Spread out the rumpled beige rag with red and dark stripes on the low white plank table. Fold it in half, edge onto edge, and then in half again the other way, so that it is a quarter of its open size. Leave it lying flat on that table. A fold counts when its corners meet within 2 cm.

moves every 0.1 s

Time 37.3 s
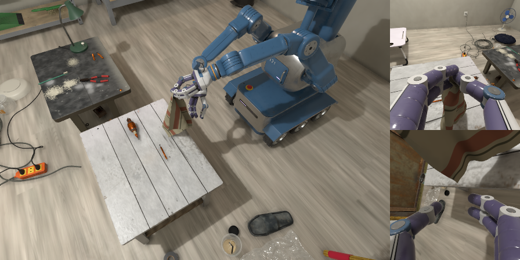C556 R504703408499565424444563554040t500471645i512528647m488528647e565635500 L480649397410538479477500597000t500505644i512497645m488493646e609626443

R504508474498507487500
R500506480501507491500
R495503488503506497500
R491502494504506500500
R489500497505507502500
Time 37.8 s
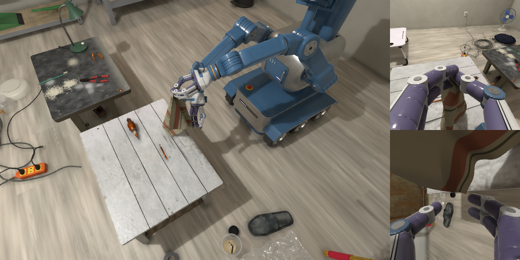C556 R502706398500567426460568562040t500471645i512528647m488528647e562644496 L480649397410538479477500597000t500505644i512497645m488493646e609626443

R487500498505508503500
R487499499505508504500
R488499500505507504500
R491500500505506503500
R493500501504506502500
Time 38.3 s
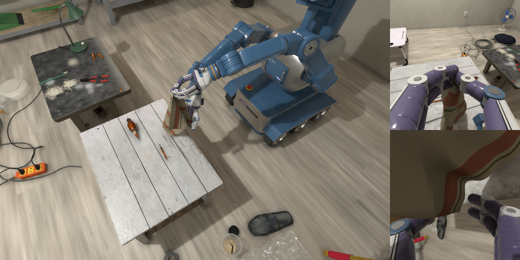C556 R495707397487574434465559573040t500471645i512528647m488528647e560649493 L480649397410538479477500597000t500505644i512497645m488493646e609626443

R497499502
R500499502501501501500
R502499502
hold
hold
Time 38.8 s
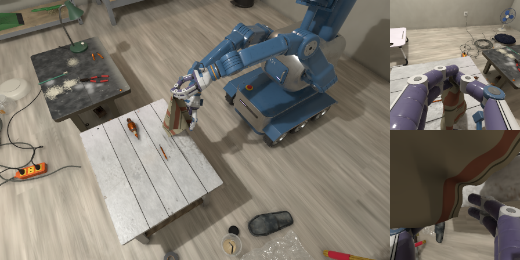C556 R493707397484575436467557575040t500471645i512528647m488528647e560650493 L480649397410538479477500597000t500505644i512497645m488493646e609626443

R503499502
hold
R502499502
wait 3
Rt500502500i500498500m500498500
Rt500505499i500496499m500496499
Rt500502500i500498500m500498500
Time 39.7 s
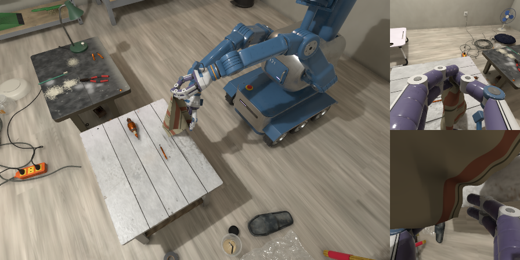C556 R493707397484575436467557575035t500474645i512526646m488526646e560650493 L480649397410538479477500597000t500505644i512497645m488493646e609626443

Rt500505499i500495499m500495499
Rt500500501i500500501m500500501
R502499502t500504499i500497499m500497499
Rt500501500i500499500m500499500
Rt500505499i500496499m500496499
Rt500501500i500499500m500499500
Rt500504500i500497500m500497500
Rt500499501i500501501m500501501
Rt500503500i500497500m500497500
Rt500500501i500499500m500499500
Rt500504499i500497499m500497499
Rt500501500i500500501m500500501
Rt500504499i500497500m500497500
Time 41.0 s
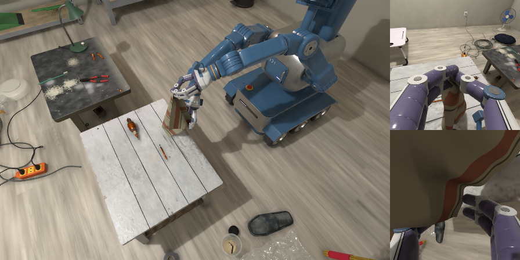C556 R493707397484575436467557575021t500482645i512520646m488520646e559650493 L480649397410538479477500597000t500505644i512497645m488493646e609626443

Rt500507498i500494499m500494499
Rt500509497i500492498m500492498
Rt500508497i500493498m500493498
Rt500506498i500495498m500495498
Rt500504499i500496499m500496499
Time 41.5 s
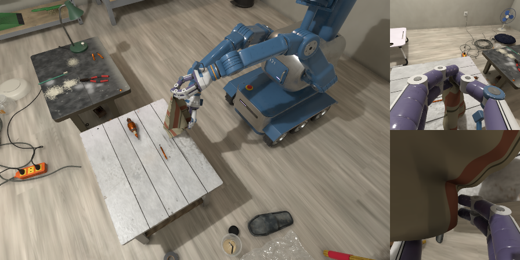C556 R493707397484575436467557575002t500492641i512511644m488511644e559650493 L480649397410538479477500597000t500505644i512497645m488493646e609626443

hold
Rt500502500i500497500m500497500
Rt500502500
Ri500498500m500498500
Rt500503500i500497500m500497500
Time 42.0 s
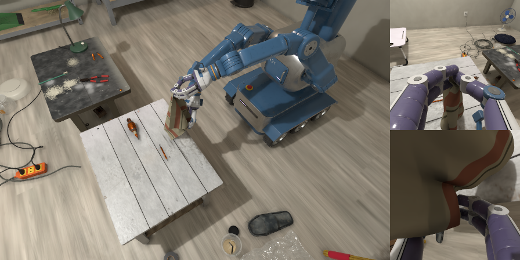C556 R493707397484575436467557575000t500494642i512509644m488508644e559650493 L480649397410538479477500597000t500505644i512497645m488493646e609626443

hold
Rt500503499i500497499m500497499
Rt500504499i500496499m500496499
hold
hold
Rt500505498i500495498m500495498
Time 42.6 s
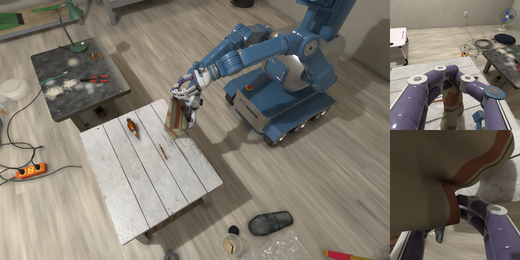C556 R493707397484575436467557575000t500494643i512508645m488508645e559650493 L480649397410538479477500597000t500505644i512497645m488493646e609626443

hold
hold
hold
R502499503500499501500
R500495508501495506500 L504501500501499501500
R498491514501490512500 L507501499503498501500
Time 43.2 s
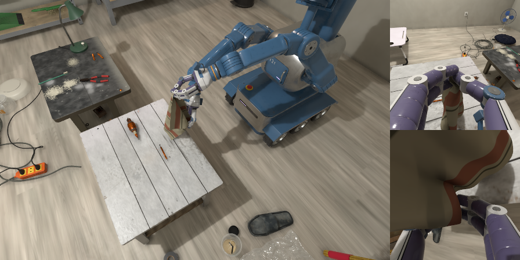C556 R492706398483575436460554574000t500495643i512508645m488508645e560649493 L481650397410538478476499597000t500505644i512497645m488493646e609626443

R497486520502487516500 L509501498505497500500
R496485524504485518500 L510502496507496500500
R495483527506484520500 L511504495508496500500
R495483528506483521500 L512503495508496500500
R494482529507482523500 L513503495508496500500
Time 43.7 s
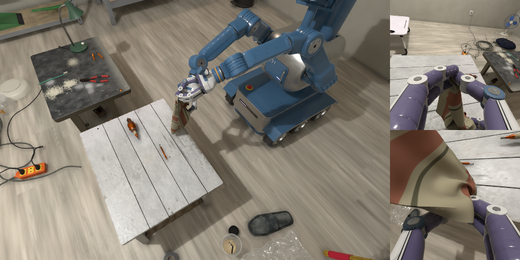C556 R488698411475573436426529561000t500495643i512508645m488508645e565637500 L485651394412541477470487594000t500505644i512497645m488493646e612624443

R494482529508482523500 L513503495509495500500
R494481527509482524500 L513505494509495500500
R493480526509482525500 L512505495509495500500
R494480523509482525500 L512504496508496500500
R494482520509483524500 L511503498508496500500
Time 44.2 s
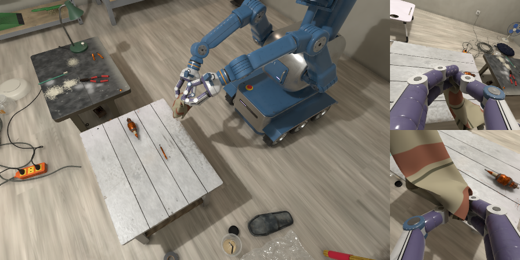C556 R484688424465569437408484535000t500495643i512508645m488508645e570627507 L490654391413544477462472588000t500505644i512497645m488493646e615621442

R494481517510483524500 L511504498508496500500
R494481514510483524500 L511504499507495500500
R494480513511483524500 L511505499507495500500
R495479513511484524500 L511504500507496500500
R495479512512484525500 L511505500508496500500
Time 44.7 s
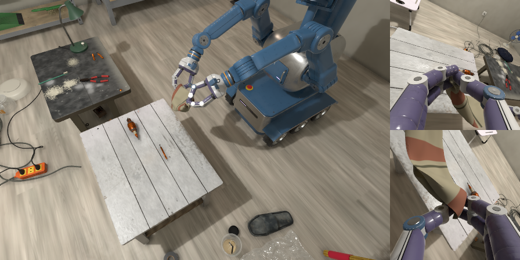C556 R480679430456564437416447505000t500495643i512508645m488507645e573621513 L495656390415547476456462581000t500505644i512497645m488493646e618619443

R495478512513483525500 L512504500508496500500
R494478511513484524500 L512504500507496500500
R494478510514485524500 L511505500507496500500
R495480509513486523500 L510505501507496500500
R496481509513487522500 L510504501506496500500
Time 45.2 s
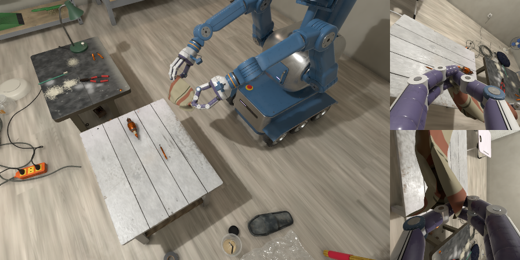C556 R476667435446557438453419465000t500495643i512508645m488507645e576618517 L500659390417550476450451571000t500505644i512497645m488493646e621617443

R497482508512488520500 L510503501506497500500
R497484507511490517500 L509503501505497500500
R497488506509492514500 L507503501504497499500
R498490505507494512500 L506502501503498500500
R500494503504496507500 L504500501502499500500
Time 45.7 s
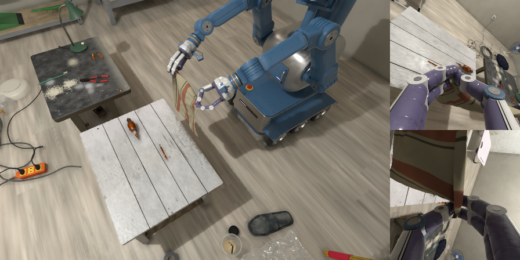C556 R474661438441552439482417446000t500495643i512508645m488507645e578616520 L504660390418552476447446565000t500505644i512497645m488493646e623616444

hold
hold
hold
R502499501
hold
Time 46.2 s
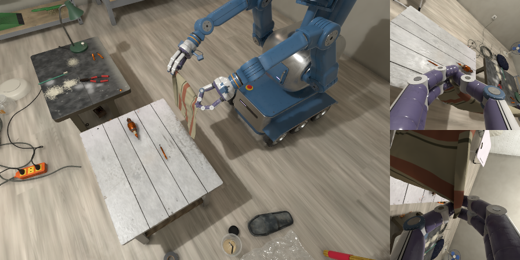C556 R474660438441552439483418446000t500495643i512508645m488507645e578616520 L504660390418553476446446565000t500505644i512497645m488493646e623616444

hold
hold
hold
hold
hold
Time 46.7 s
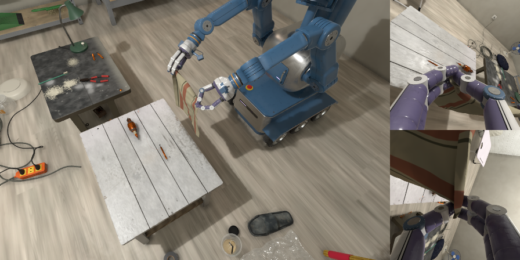C556 R474660438441553439483418446000t500495643i512508645m488507645e578616520 L504660390418553476446446565000t500505644i512497645m488493646e623616444

hold
hold
hold
hold
hold
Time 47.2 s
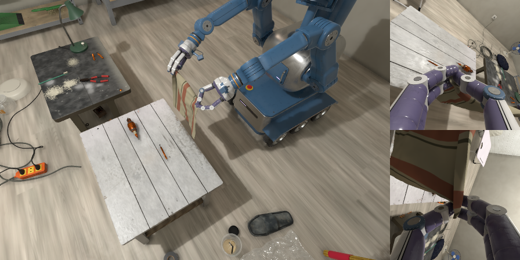C556 R474660438441553439483418446000t500495643i512508645m488507645e578616520 L504660390418553476446446565000t500505644i512497645m488493646e623616444

hold
hold
hold
hold
hold
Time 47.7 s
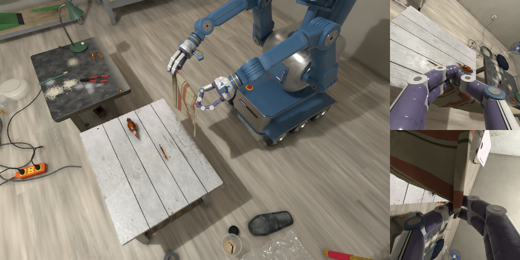C556 R474660438441553439483418446000t500495643i512508645m488507645e578616520 L504660390418553476446446565000t500505644i512497645m488493646e623616444

hold
hold
hold
hold
hold
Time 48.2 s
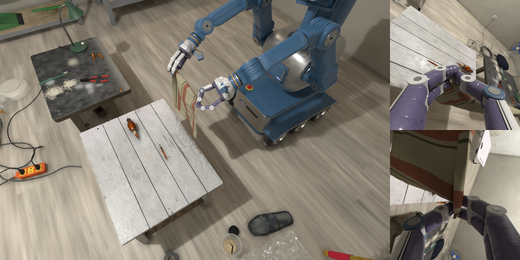C556 R474660438441553439483418446000t500495643i512508645m488507645e578616520 L504660390418553476446446565000t500505644i512497645m488493646e623616444

hold
hold
hold
hold
hold
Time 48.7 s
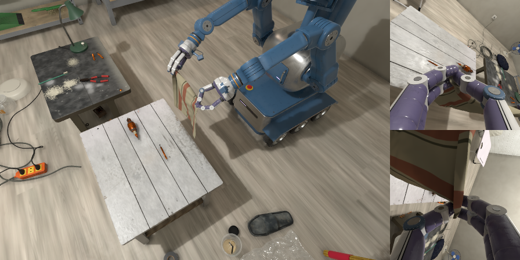C556 R474660438441553439483418446000t500495643i512508645m488507645e578616520 L504660390418553476446446565000t500505644i512497645m488493646e623616444

hold
hold
hold
hold
hold
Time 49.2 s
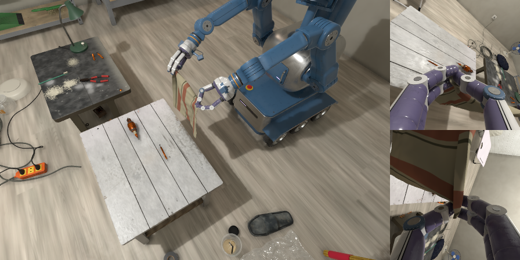C556 R474660438441553439483418446000t500495643i512508645m488507645e578616520 L504660390418553476446446565000t500505644i512497645m488493646e623616444

hold
hold
hold
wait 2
R505505504501501498500 L506505503499501498500
R510511507501501496500 L511512506498501496500
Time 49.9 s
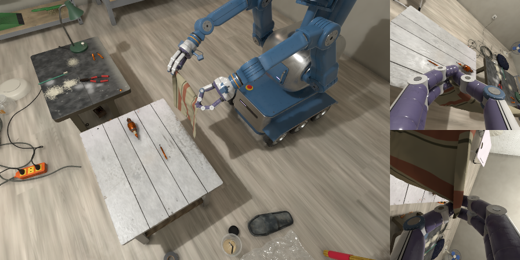C556 R475661439441553439482418446000t500495643i512508645m488507645e578616520 L504661390419553476446447565000t500505644i512497645m488493646e624615444

R514517509502502494500 L515517508498502494500
R516521510503502492500 L516521509499503492500
R514524509503501492500 L514525508500503492500
R511526507503501494500 L511527507500502493500
R506529504503501495500 L506529505500501494500
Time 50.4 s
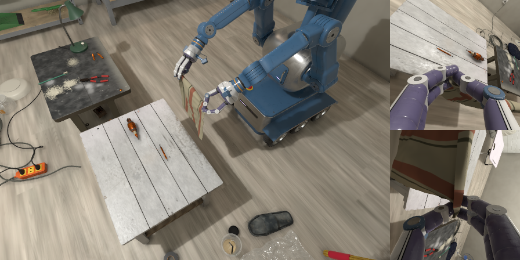C556 R481673443446562443471423443000t500495643i512508645m488507645e581615520 L511673394425562478443454568000t500505644i512497645m488493647e625615447

R503531501503501496500 L503531502501501495500
R501536501504501496500 L501536501501500495500
R501537500504500497500 L501537500501500496500
R501539501504500497500 L501539501501500496500
R502539501503500497500 L501539501502500495500
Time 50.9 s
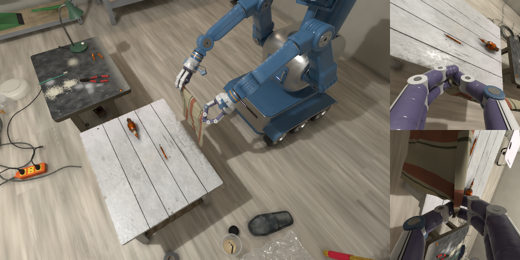C556 R482689443450569448466429439000t500495643i512508645m488507645e576619515 L511689394430568480440458568000t500505644i512497645m488493647e619618445

R502536501503500497500 L501537501501500496500
R501533501503500497500 L500533501501500497500
R498530499 L498530499501500498500
R495529497 L495529497500500498500
R490527494 L490527494
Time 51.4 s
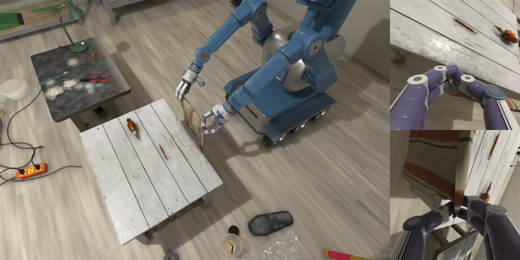C556 R480708442453573451463433436000t500495643i512508645m488507645e569625510 L510709393434573481437461567000t500505644i512497645m488493647e611625441

R486524492500501501500 L486524492499499501500
R483520490499501502500 L484520490499499503500
R483514489498500503500 L483514489499500504500
R483507490497500503500 L483506489499500504500
R482503490496500503500 L482503488499500504500
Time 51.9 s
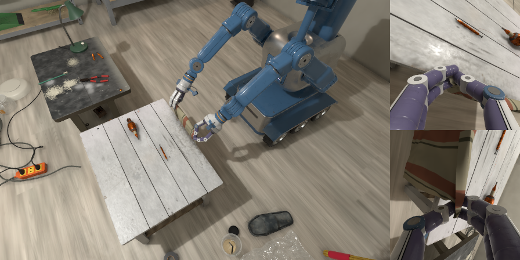C556 R472717438451572450464431437000t500495643i512508645m488507645e560634507 L502717388432571480438460567000t500505644i512497645m488493647e603634434

R480501489495500504500 L481501488499500505500
R478500488495499504500 L479500487498500506500
R477501486495499504500 L477500486498500507500
R477500486495500505500 L477500485498500507500
R476500486495500506500 L477500484498500507500
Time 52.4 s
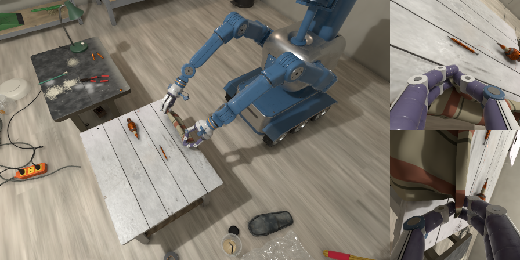C556 R459718429447564444469424443000t500495643i512508645m488507645e551644505 L488718380426563478442456568000t500505644i512497645m488493647e598644428

R475500486495500506500 L477500485498500507500
R477500487494500505500 L478500486498500507500
R479500488494500505500 L479500487497500508500
R482500490495500505500 L482500488497500508500
R484500491495501506500 L485500490498500507500
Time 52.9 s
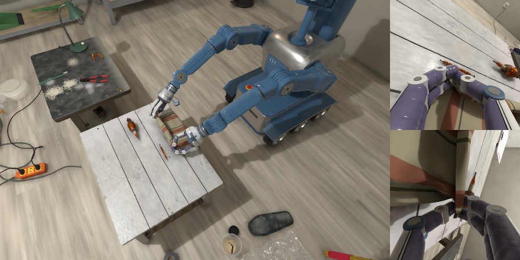C556 R446718422442554440476417449000t500495643i512508645m488507645e544660503 L475718372419553476447452570000t500505644i512497645m488493647e593660422

R487499493495500505500 L489499492498500506500
R491499496496499504500 L492499494498500506500
R497500500497500502500
R502499502 L503499501
R505498503499500501500
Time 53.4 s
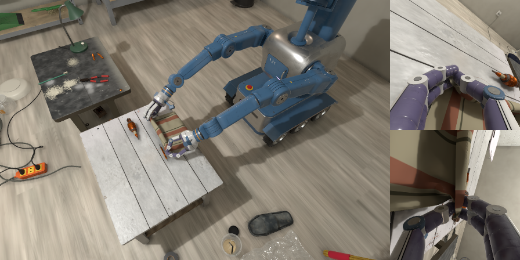C556 R440718418439548437480414454000t500495643i512508645m488507645e541670503 L469718369416547475451450571000t500505644i512497645m488493647e591670420

hold
L506500503
hold
hold
hold
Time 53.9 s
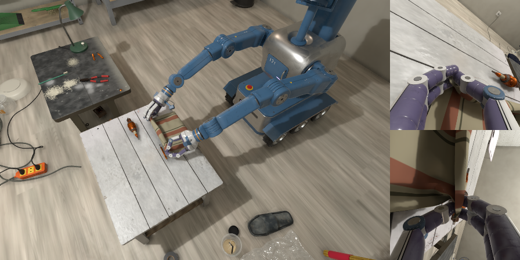C556 R440718418439547437480413454000t500495643i512508645m488507645e541670503 L469718369416547475451450571000t500505644i512497645m488493647e591671420

R505499505
hold
hold
hold
hold
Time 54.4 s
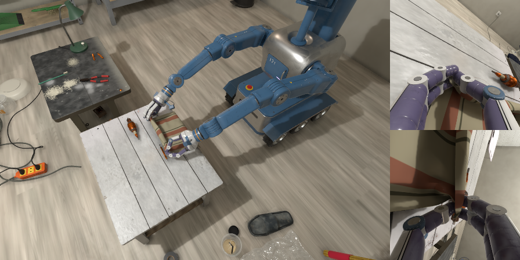C556 R440718418439547437480413454000t500495643i512508645m488507645e541670503 L469718369416547475451450571000t500505644i512497645m488493647e591671420

hold
hold
hold
hold
hold
R506491504 L507491503
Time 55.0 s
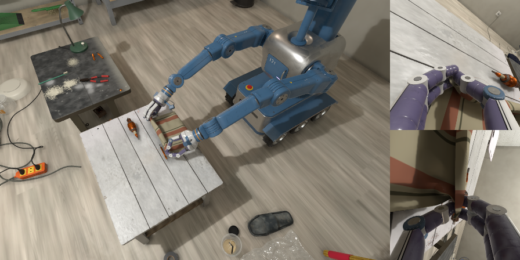C556 R440718418439547437480413454000t500495643i512508645m488507645e541670503 L469718369416547475451450571000t500505644i512497645m488493647e591671420

R506482504 L507482503
R506473505499499500500 L507473503501501501500
R506471505 L507471503
R505470505499499500500 L508470503500501501500
R506470504499499501500 L507470503
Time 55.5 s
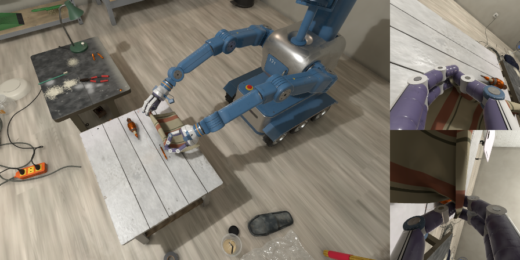C556 R440706418439547436481413455000t500495643i512508645m488507645e542664504 L470706369415547476452449571000t500505644i512497645m488493647e592663420

R505474504 L506475503
R505480503 L506481503500500501500
R505489503 L506489503
hold
R505500503499500500500 L505499502
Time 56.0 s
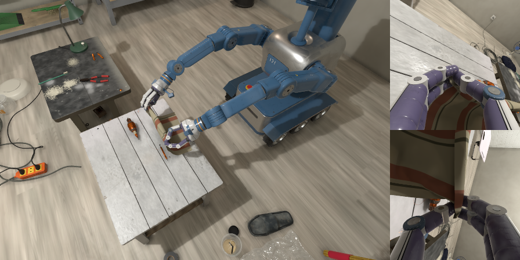C556 R441698418439546435481413455000t500495643i512508645m488507645e543660504 L471698369414546476452449571000t500505644i512497645m488493647e594659421

R504500503
hold
hold
hold
R508505506501500499500 L506504503500500500500
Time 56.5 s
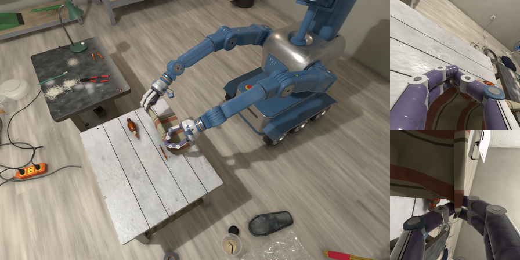C556 R441698418439546435481412456000t500495643i512508645m488507645e543660504 L470698369414546476452449571000t500505644i512497645m488493647e594659421

R511511507502500498500 L508510504500500499500
R513515508503500497500 L509515506500500497500
R515519509503500496500 L510518506501500497500
R516519510503499495500 L510519506501500496500
R516520510503499494500 L511520506500500496500
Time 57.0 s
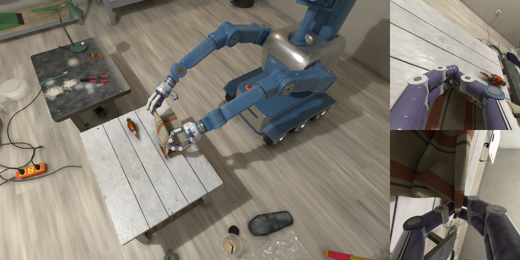C556 R446707421443553438475416451000t500495643i512508645m488507645e545655505 L473707371417551476449451571000t500505644i512497645m488493647e594658421

R516521511504500494500 L512521507499501495500
R517521511504500494500 L512522507499502494500
R516519509503500494500 L512519507498504494500
R514516508502500494500 L511516506496504495500
R511509507501501496500t500499500i500500499m500500499 L508508504496504497500t500501499i500495501m500500499
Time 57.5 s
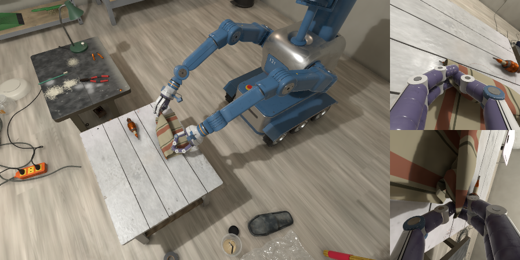C556 R452717425448562441468422447000t500495643i512507645m488507645e546652505 L477716373421557477448458574000t500504644i512497645m488493647e594658422

R507503506500501497500t500489502i500509501m500509501 L506502503496503498500t500521502i500480503m500481501
R505501505499501498500t500482503i500515502m500515502 L506498501496503499500t500534502i500466502m500473501
R504501505499501499500t500483502i500514502m500514502 L505497500495503499500i500471501
R504499505500501499500 L505497500494505498500t500521499i500478499m500480499
R504499505500501498500 L506496500492507497500t500510499m500488499
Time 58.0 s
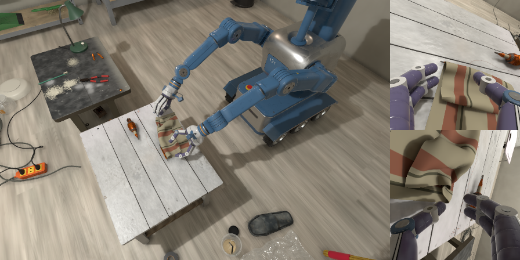C556 R454718427449563442464423448027t500477645i512521647m488521647e547650506 L477717373421558477452466581055t500537646i512465647m488466647e594657422

R506496507501501497500 L510492501487512495500
R510494510501500497500 L514488501481517492500
R513490514502498496500 L519485503475524488500
R515490515502497495500 L522483504471529486500
R516490514503498495500 L523484505469532486500
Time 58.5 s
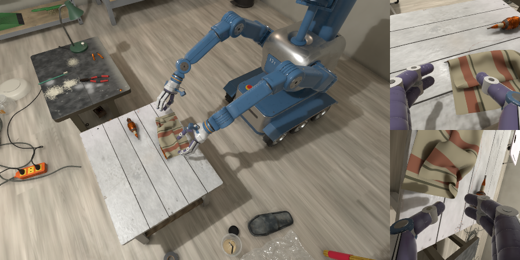C556 R459714432455568443459427445030t500476645i512523647m488523647e549644509 L485710374425564483486511598066t500542645i512459646m488459647e598649422

R516493512503498496500 L522488505468533486500
R516496509503498497500 L520494507467535486500
R516500504503497497500 L517500508468535487500
R516503499503497498500 L515506508470535489500
R517505496503498498500 L515508508470536489500
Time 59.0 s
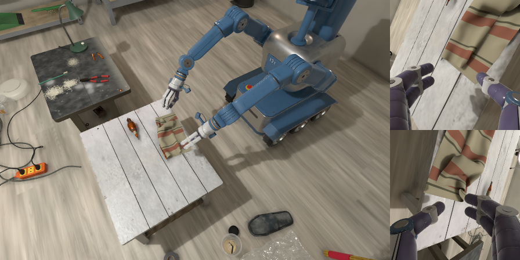C556 R466714434460573445458432440030t500476645i512523647m488523647e553638510 L494710377431572489549557566066t500542645i512459646m488459647e602642423

R518505494503498498500 L515509508472535490500
R517505493502498498500 L513508508475532492500
R515504494501498499500 L511507507479528494500
R512503496501499499500 L509506505483522496500
R507501498 L506503503490513497500
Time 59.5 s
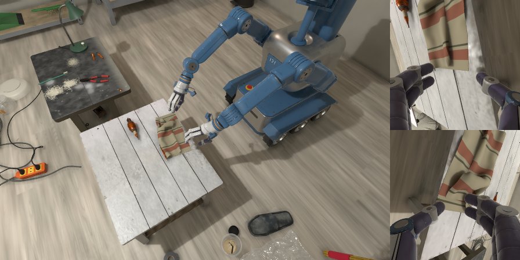C556 R473717431464576447458435437030t500476645i512523647m488523647e556638506 L499714380435576493575565510066t500542645i512459646m488459647e604639423

R503500499 L503501502496505499500
hold
hold
R507504504t500494500i500506500m500506500 L501500500501500499500t500502500i500498500m500498500
R512510506501500499500t500485500i500515500m500515500 L501502500
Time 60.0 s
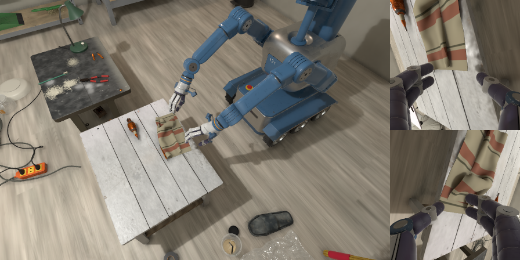C556 R475718431464576447457435437036t500473645i512525647m488526647e557637506 L499714380436577493576564508067t500543645i512459646m488459647e604639423

R515514507502499499500 L502505501500500498500
R515516507503499498500 L502506501500500498500
R513515506503500498500 L502506501500500497500
R511514504503500498500 L502506500501500497500
R506512502503500498500 L501505501501500497500
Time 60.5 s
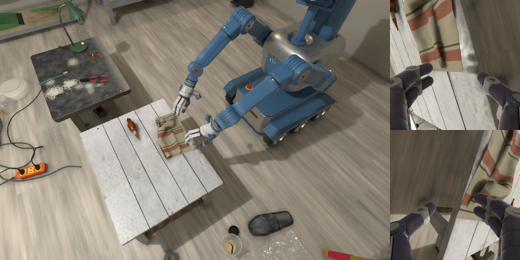C556 R480726434466580450456440433059t500461645i512537647m488537647e559637504 L499718380440580494579560508069t500544645i512458646m488458647e602642422

R501511500503500498500 L501506501501500497500
R498508499503500498500 L502507501500500497500
R497504497502500498500 L502507501500500498500
R495502494502500498500 L501506501500500498500
R493500491502500499500 L501507501500500497500
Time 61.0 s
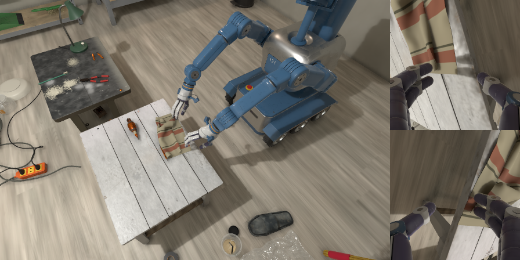C556 R479729432469583454454445431060t500461645i512537647m488537647e556642503 L499721380443582494582557509069t500544645i512458646m488458647e601645422

R491499487 L502507501500500497500
R491498484 L502505501500500498500
R492498486 L502506501501500498500
R494498490t500505500i500495500m500495500 L501505501
R498497498 L501504501500500499500
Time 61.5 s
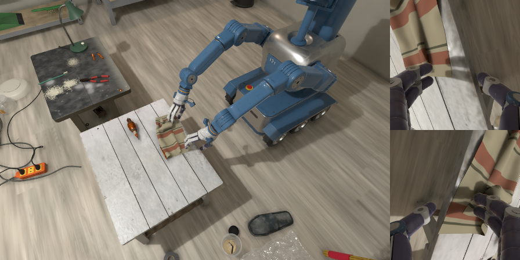C556 R474729425470584455454446430058t500462645i512537647m488537647e552650500 L499725380447585495584553509069t500544645i512458646m488458647e599648421

R501497507498500501500t500505500i500495500m500495500 L501504501500500499500
R502495514t500501500i500499500m500499500 L502505501500500499500
R501495517497500501500t500505499i500496499m500496499 L502505501500500499500
R501495516497499502500t500502500i500498500m500498500 L501504501500500499500
R501496513496499503500t500505499i500495499m500495499 L501503501
